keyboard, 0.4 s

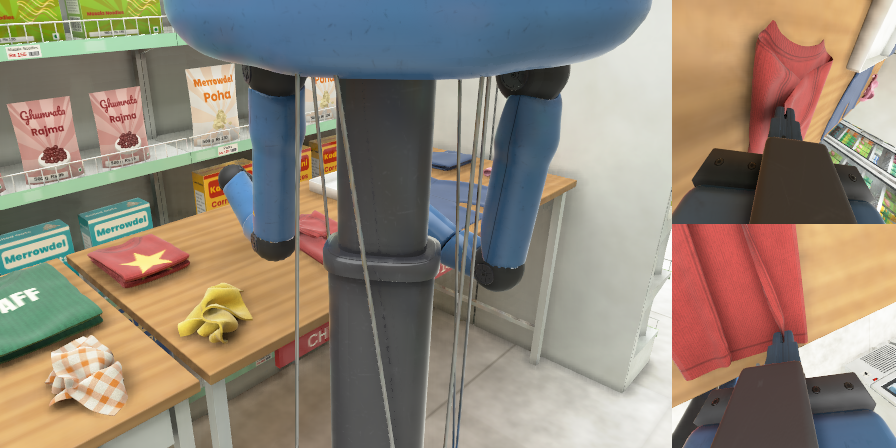R 129 623 1232, 16 95 28, 78 -29 55, 4. L -140 615 1445, 58 71 40, 58 -71 40, 2. Base. Camera 1454, -1 40 92, 100 1 0

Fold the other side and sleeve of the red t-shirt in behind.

R> a6 r1 s5 x1 L> a6 s4 x1
